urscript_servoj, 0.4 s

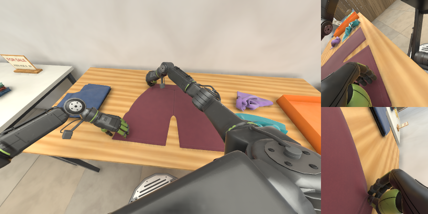R joints 63 22 -46 46 68 -51 -64, 717 -216 20, 39 -19 -90, 47 88 2, 0, tips 18 45 123, 24 57 126, 5 53 125, -12 49 122, -28 50 109. L joints 70 40 -82 97 111 -70 -70, 395 81 25, -2 -5 -100, 47 88 -6, 60, tips 15 -9 125, 21 -85 126, 4 -84 126, -12 -85 122, -28 -87 109. Torso joints 365. Base. Head -22 50. Camera 94 -29 530, 59 -24 -77, -38 -93 0
servoj([1.0954, 0.3882, -0.8070, 0.7977, 1.1828, -0.8985, -1.1155]) # right
rq_move(255) # right
set_thumb([0.018, 0.045, 0.123]) # right
set_index([0.024, 0.057, 0.126]) # right
set_middle([0.005, 0.053, 0.125]) # right
set_ring([-0.012, 0.049, 0.122]) # right
set_little([-0.028, 0.050, 0.109]) # right
servoj([1.2131, 0.6975, -1.4242, 1.6889, 1.9397, -1.2135, -1.2204]) # left
rq_move(95) # left
set_thumb([0.015, -0.009, 0.125]) # left
set_index([0.021, -0.085, 0.126]) # left
set_middle([0.004, -0.084, 0.126]) # left
set_ring([-0.012, -0.085, 0.122]) # left
set_little([-0.028, -0.087, 0.109]) # left
set_torso([0.365])
set_base([0.000, 0.000, 0.0000])
set_head([-0.3857, 0.8731])

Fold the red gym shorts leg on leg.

servoj([1.0934, 0.3841, -0.8083, 0.7875, 1.1844, -0.8992, -1.1211]) # right
set_thumb([0.020, 0.072, 0.108]) # right
set_index([0.019, 0.036, 0.117]) # right
set_middle([0.004, 0.044, 0.120]) # right
set_ring([-0.012, 0.048, 0.122]) # right
servoj([1.1964, 0.6934, -1.4279, 1.6760, 1.9308, -1.2056, -1.2354]) # left
rq_move(93) # left
set_index([0.021, -0.085, 0.125]) # left
set_middle([0.004, -0.085, 0.126]) # left
set_little([-0.028, -0.086, 0.109]) # left
set_base([0.000, 0.000, 0.0001])
